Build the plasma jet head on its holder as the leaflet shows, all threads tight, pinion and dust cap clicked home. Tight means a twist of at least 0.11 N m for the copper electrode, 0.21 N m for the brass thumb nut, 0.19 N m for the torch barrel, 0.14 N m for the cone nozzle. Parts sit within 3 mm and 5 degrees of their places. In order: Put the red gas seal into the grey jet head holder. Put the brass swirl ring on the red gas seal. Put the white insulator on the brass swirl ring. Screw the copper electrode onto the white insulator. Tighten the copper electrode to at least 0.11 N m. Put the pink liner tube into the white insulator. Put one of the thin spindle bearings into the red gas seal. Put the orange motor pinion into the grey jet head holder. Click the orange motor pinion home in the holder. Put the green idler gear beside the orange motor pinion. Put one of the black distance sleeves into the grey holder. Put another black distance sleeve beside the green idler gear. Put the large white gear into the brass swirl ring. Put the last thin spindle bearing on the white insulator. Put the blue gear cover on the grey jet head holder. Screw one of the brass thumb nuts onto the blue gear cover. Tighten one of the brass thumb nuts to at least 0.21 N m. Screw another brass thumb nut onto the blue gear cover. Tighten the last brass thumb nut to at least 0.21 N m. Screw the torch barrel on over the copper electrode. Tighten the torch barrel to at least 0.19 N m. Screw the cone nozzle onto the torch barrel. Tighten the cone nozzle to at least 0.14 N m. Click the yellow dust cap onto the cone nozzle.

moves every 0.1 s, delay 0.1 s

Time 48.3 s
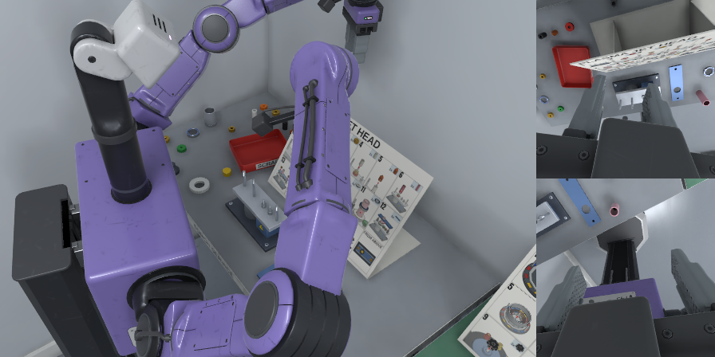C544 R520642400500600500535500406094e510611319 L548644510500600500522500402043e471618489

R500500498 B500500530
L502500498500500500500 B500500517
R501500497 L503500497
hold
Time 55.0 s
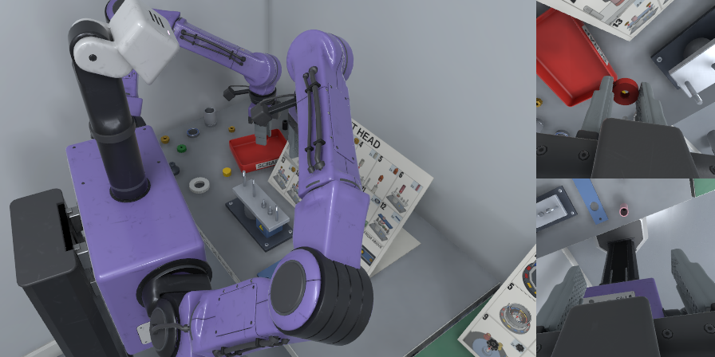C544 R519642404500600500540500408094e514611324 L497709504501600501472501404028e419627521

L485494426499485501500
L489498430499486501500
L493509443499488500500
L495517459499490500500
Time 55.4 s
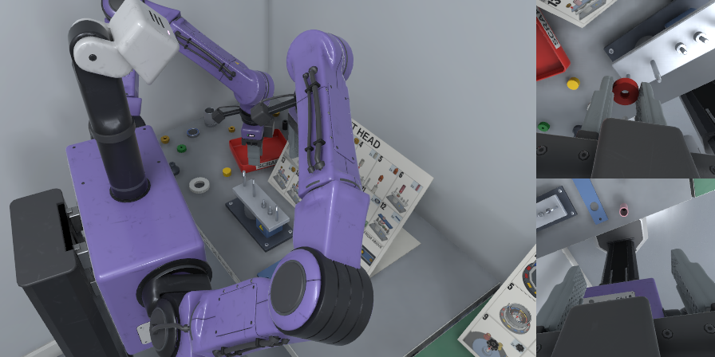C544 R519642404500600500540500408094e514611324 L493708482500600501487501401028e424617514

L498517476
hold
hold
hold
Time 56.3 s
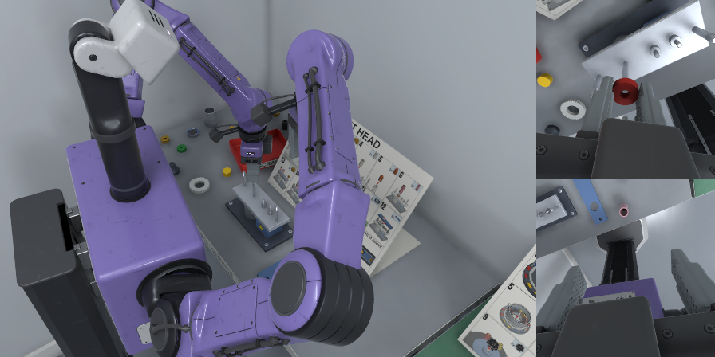C544 R519642404500600500540500408094e514611324 L492713476500600500492500400028e429616512

L500512500
L500517500
L500523500
L500531500
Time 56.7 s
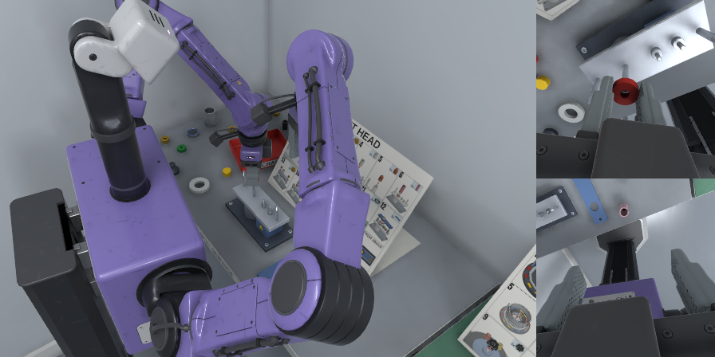C544 R519642404500600500540500408094e514611324 L492718476500600500492500400028e432617512

L500535500e523510502
L500532500e521511503
L499526500
L499516500
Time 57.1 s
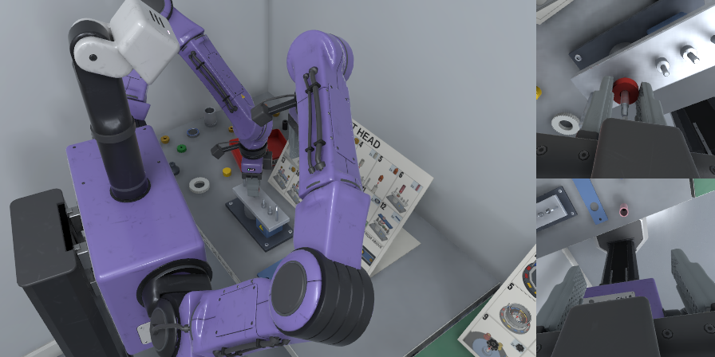C544 R519642404500600500540500408094e514611324 L492728476500600500492500400028e439620513

hold
hold
L500501499
hold
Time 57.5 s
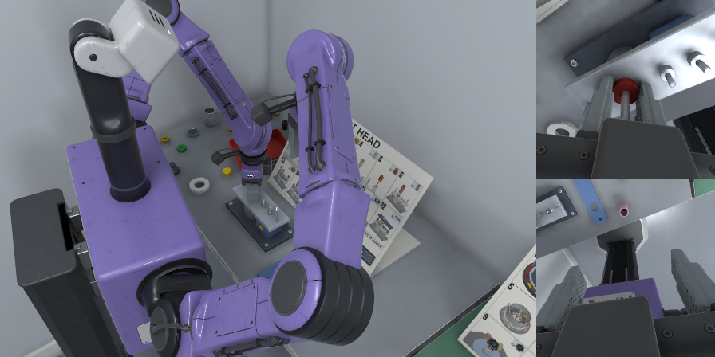C544 R519642404500600500540500408094e514611324 L492730476500600500492500400028e440620513

hold
L500501500500500500511
hold
hold
hold
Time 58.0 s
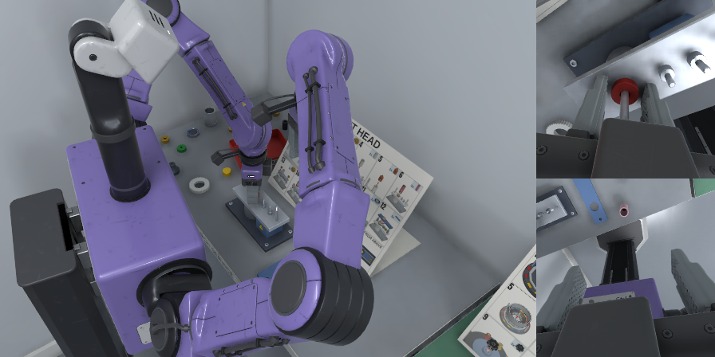C544 R519642404500600500540500408094e514611324 L492731476500600500492500400039e440621513

L500497500
L500486500
L500471501
L500455502500499500500e468489499
L499445505e460489499
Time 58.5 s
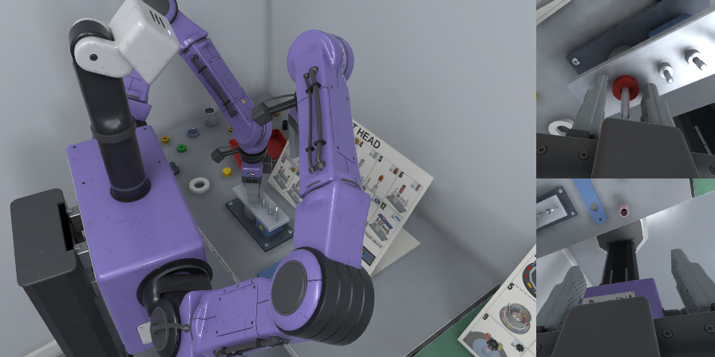C544 R519642404500600500540500408094e514611324 L492725476500600500492500400039e435618513

L496447513500498501500e458494501
L494456524500498501500e457507510
L491474540500498501500e456530524
L488491553500498501500e454553535
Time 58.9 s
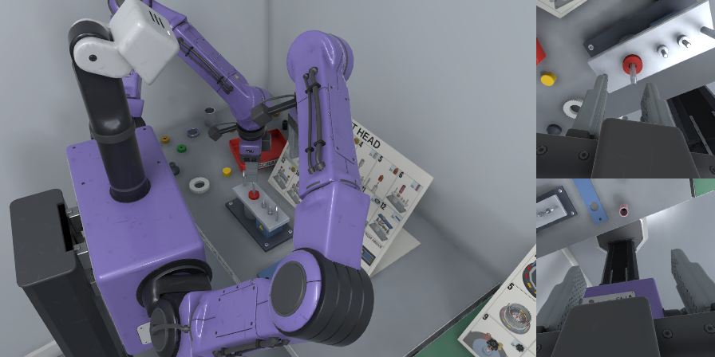C544 R519642404500600500540500408094e514611324 L491710481500600500494500400039e421620515

L487506563500498501500e455573539
L486516567500498501500e457584534
L485522568500498501500e461590525
L484525567501497501500e465590515
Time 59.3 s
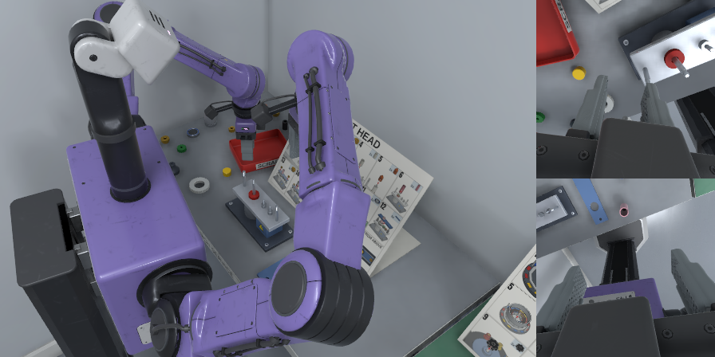C544 R519642404500600500540500408094e514611324 L487711502500600499496499400039e407644527

L484526567e470579505
L483527568502497501500e475563498
L483527569501497501500e480545495
L483527568501497501500
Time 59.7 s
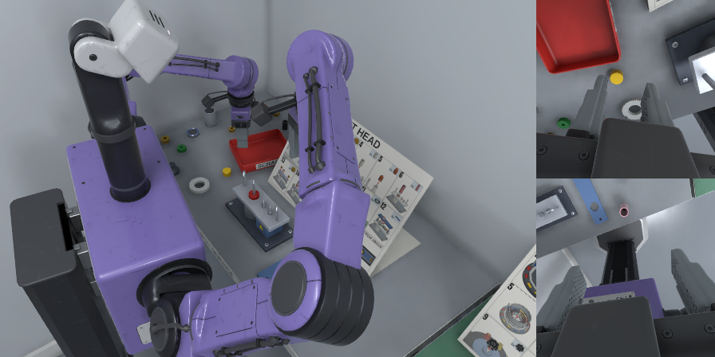C544 R519642404500600500540500408094e514611324 L483718521501600499498499400039e399666528

L483527568501497501500
L484527568
L484527568501498500500
L485527567501498500500
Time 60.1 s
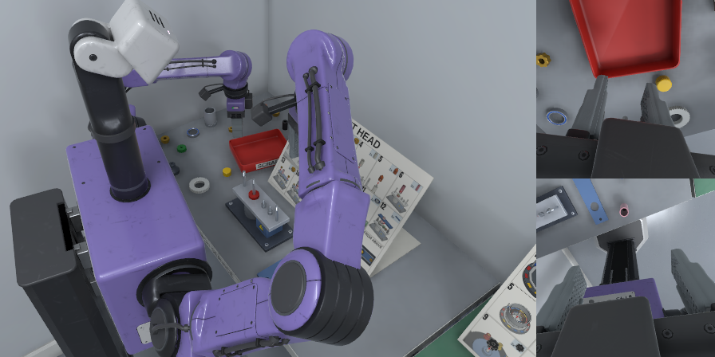C544 R519642404500600500540500408094e514611324 L479726542500600499501499400039e396671526

L485530564501498500500
L486533559502498501500
L488531549502498500500
L491526539502498500500
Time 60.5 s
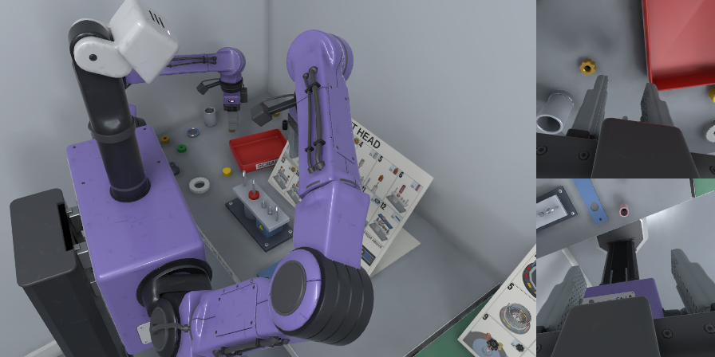C544 R519642404500600500540500408094e514611324 L475735561500600499503499400039e400665528

L494517526
hold
hold
hold
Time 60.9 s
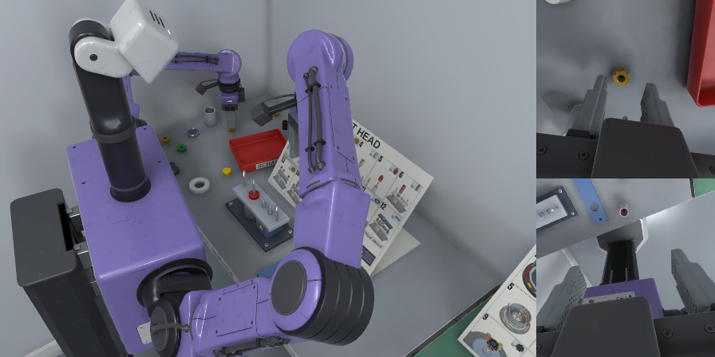C544 R519642404500600500540500408094e514611324 L473741569500600500504500400039e403661529

hold
hold
L500510500
L501519501
L500524501
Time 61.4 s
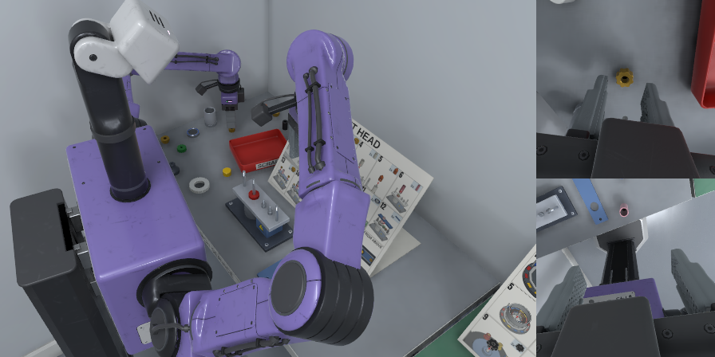C544 R519642404500600500540500408094e514611324 L473742569500600500504500400039e404661529

L500522501
L500515500
hold
hold
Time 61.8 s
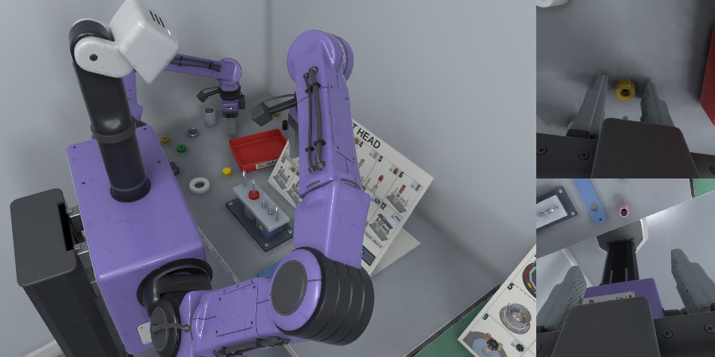C544 R519642404500600500540500408094e514611324 L473749569500600500504500400039e408659530

L500500500
hold
hold
L500500500500500500461
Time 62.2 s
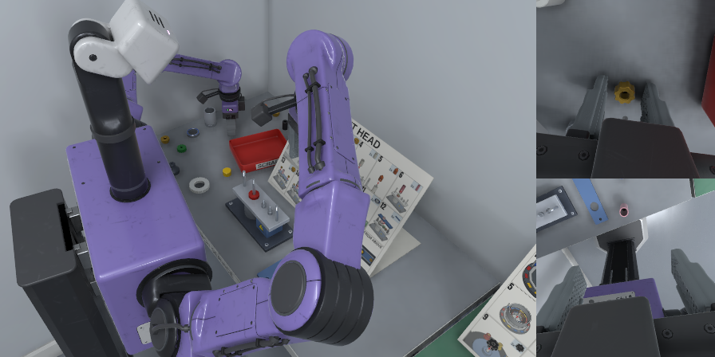C544 R519642404500600500540500408094e514611324 L473749569500600500504500400039e408659530

hold
hold
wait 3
L501492497
L502479492
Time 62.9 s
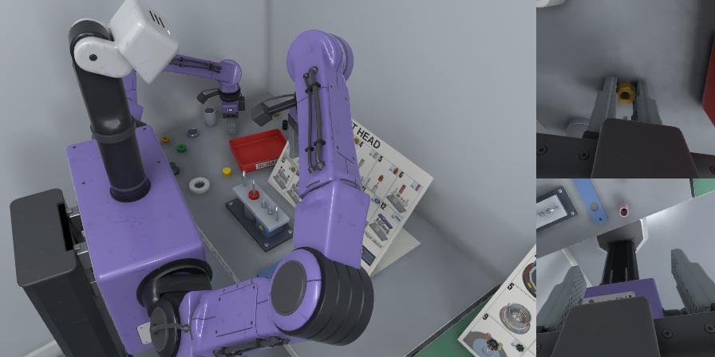C544 R519642404500600500540500408094e514611324 L473749569500600500504500400021e407659530

L504466481
L507457466
L510455452e473534493
L513458441e482529493
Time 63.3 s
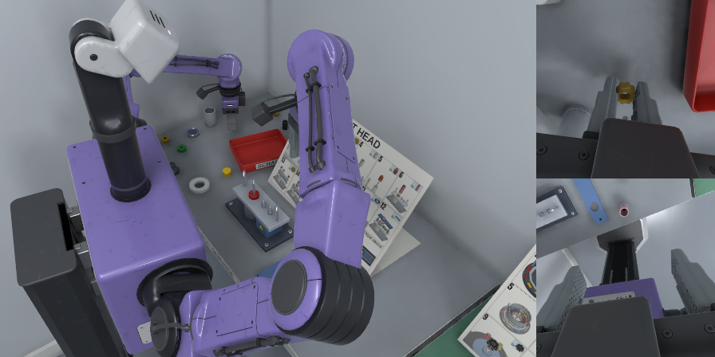C544 R519642404500600500540500408094e514611324 L475737560501600500504500400021e399667528

L513463436
L514468432
L514471430
L514472428
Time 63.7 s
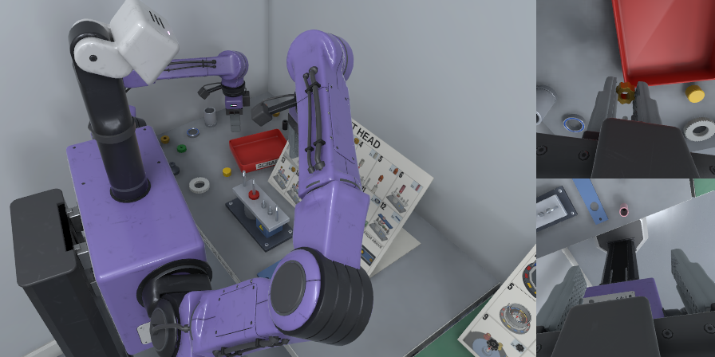C544 R519642404500600500540500408094e514611324 L479727543500600501504501400021e396671526

L514473428
L514473427
L515474427
L515473427
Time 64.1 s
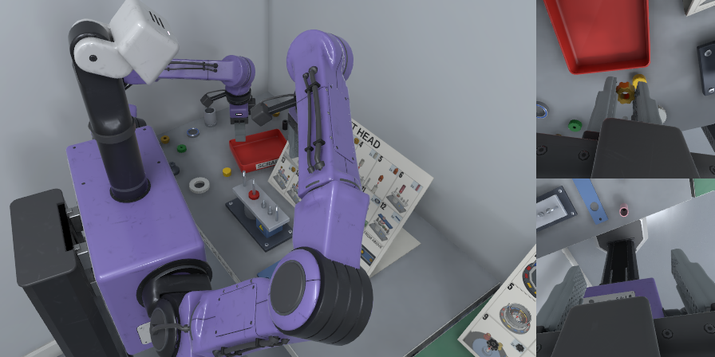C544 R519642404500600500540500408094e514611324 L484718518500600501504501400021e401663528

L515474426
L514475426
L514479426
L514486428
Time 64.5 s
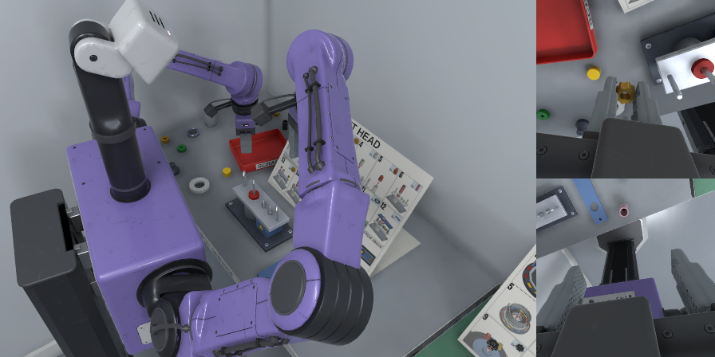C544 R519642404500600500540500408094e514611324 L488711498500600501504501400021e412645528

L512497436
L509511450
L505517467
L503514482
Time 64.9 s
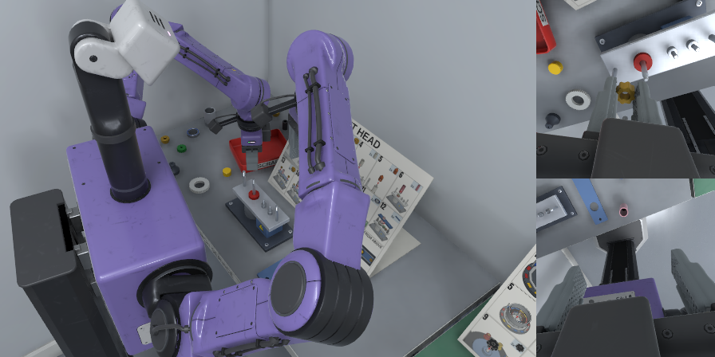C544 R519642404500600500540500408094e514611324 L492710479500600501504501400021e426633523

hold
hold
hold
hold
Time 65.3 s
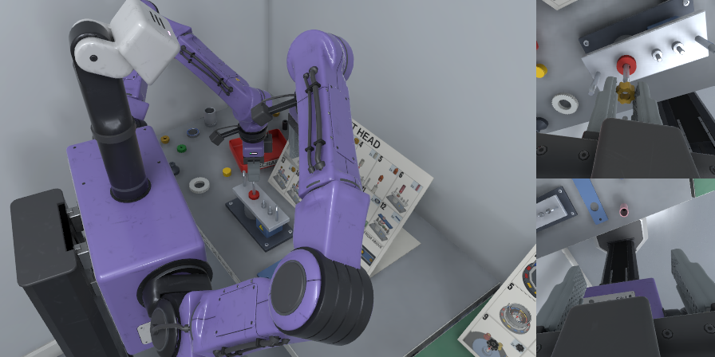C544 R519642404500600500540500408094e514611324 L492713476500600500504500400021e427632523

hold
L500504500
L499508500
L499512500
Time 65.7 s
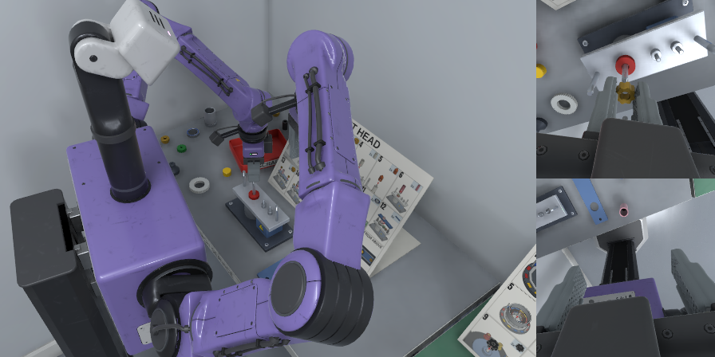C544 R519642404500600500540500408094e514611324 L492713476500600500504500400021e428632523

L499516500
L500524500e509509504
L500532500e512512505
L500533500
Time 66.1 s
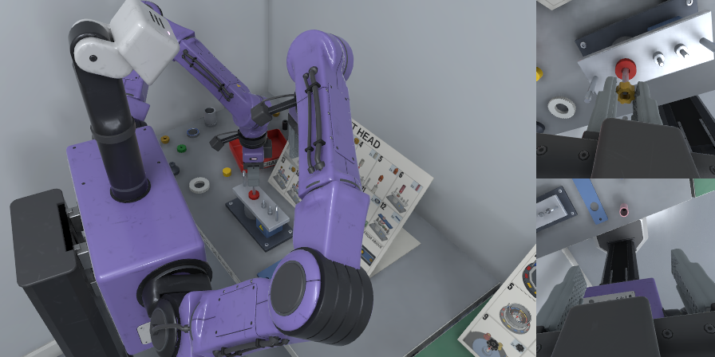C544 R519642404500600500540500408094e514611324 L492719476500600500504500400021e431635524

L500530500
L500520500
hold
hold
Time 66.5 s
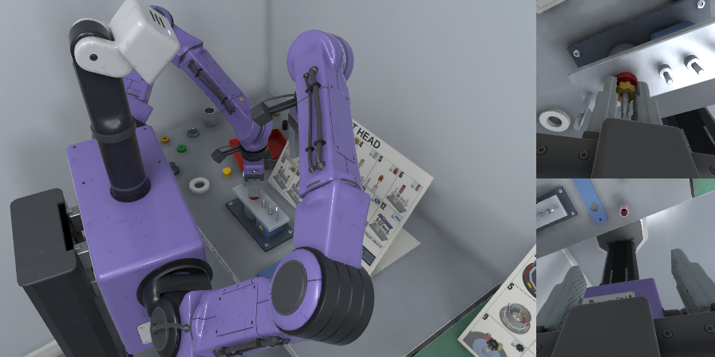C544 R519642404500600500540500408094e514611324 L492728476500600500504500400021e434637524

hold
hold
hold
L500501500500500500511
hold
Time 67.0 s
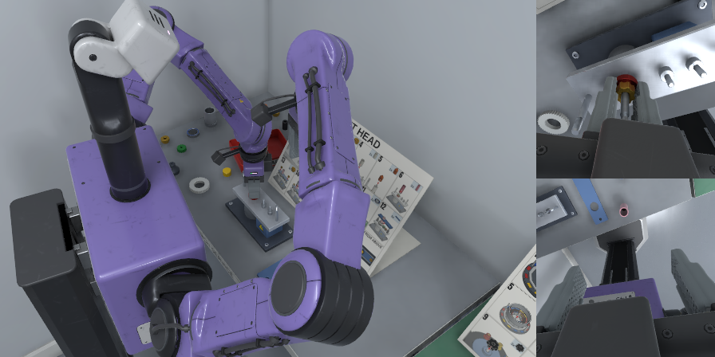C544 R519642404500600500540500408094e514611324 L492728476500600500504500400021e434637525

hold
hold
L500491500
L500477500
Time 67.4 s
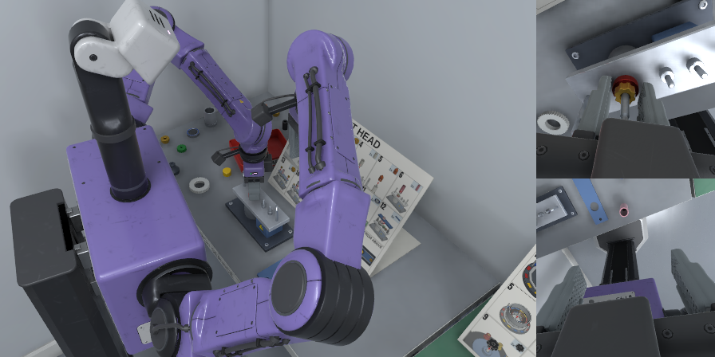C544 R519642404500600500540500408094e514611324 L492728476500600500504500400032e434637524

L500460502500499500500e481490498
L500447505500497500500e475488497
L499448516500496500500
L499460532500495500500
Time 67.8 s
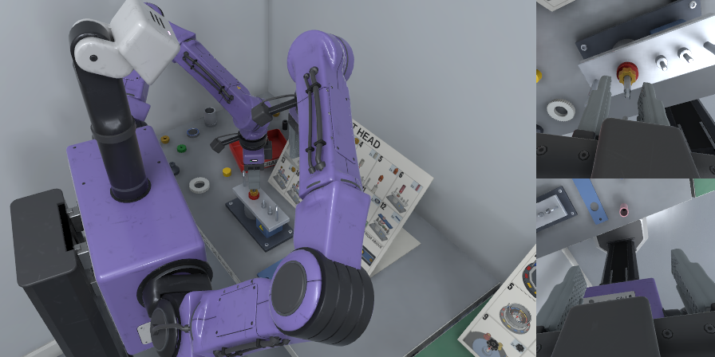C544 R519642404500600500540500408094e514611324 L492712479501600500507500400032e427634524

L499479549500494501500
L499497563500494501500
L499510571500494501500e469536512
L498518574500494501500
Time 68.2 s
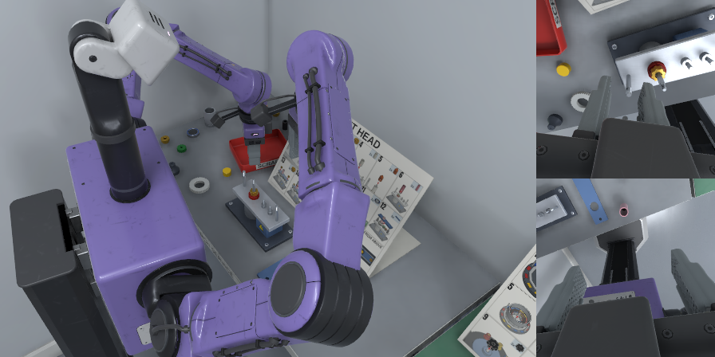C544 R519642404500600500540500408094e514611324 L492710495500600500513500401032e416640527

L498521575500493501500
L497522576501493501500
L498522576501493500500
L498523576501493500500
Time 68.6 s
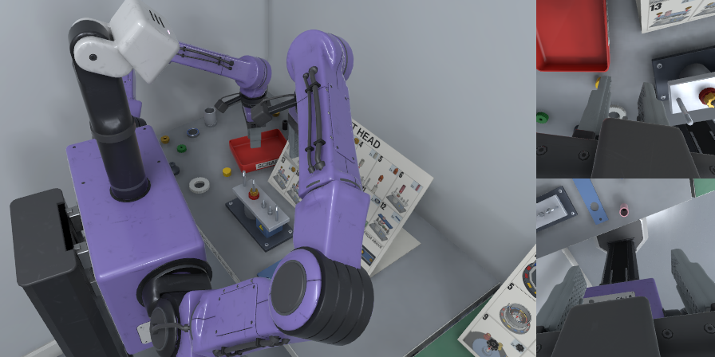C544 R519642404500600500540500408094e514611324 L492716518500600499520499402032e410650529

L498523577501493500500
L498523577501494500500
L497522577501494500500e510503502
L498521577501494500500e517499502
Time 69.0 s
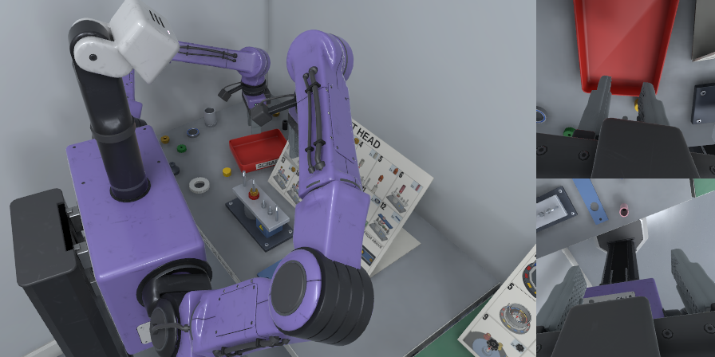C544 R519642404500600500540500408094e514611324 L492723542500600499526499404032e411652529

L498521577502493500500e523498502
L498521577502493500500e531497502
L498521576502493500500e538503503
L499521575502494500500
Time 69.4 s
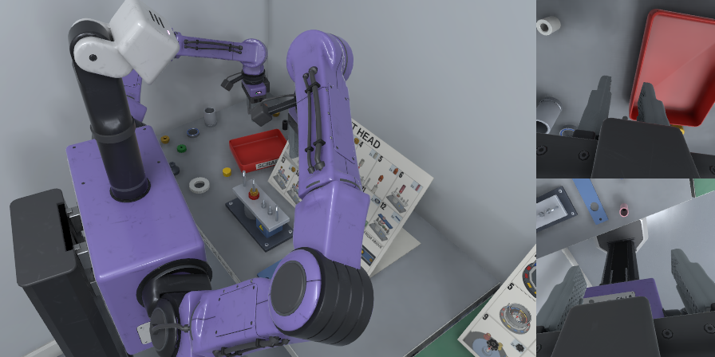C544 R519642404500600500540500408094e514611324 L492729565500600499533499406032e420651530

L499520568502494500500
L499519557
L500515540502497499500
L500509524
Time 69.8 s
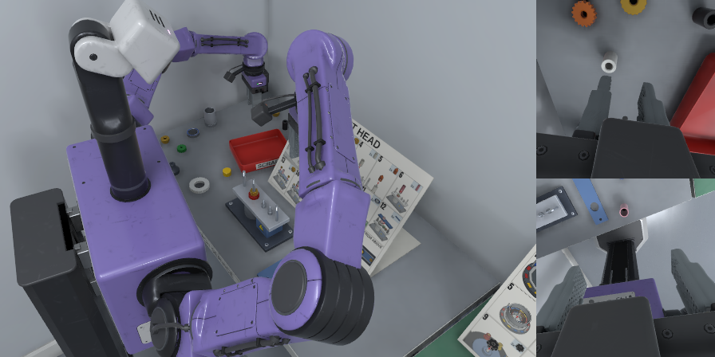C544 R519642404500600500540500408094e514611324 L491735584499600499538499408032e433655530

L500504511
hold
hold
hold
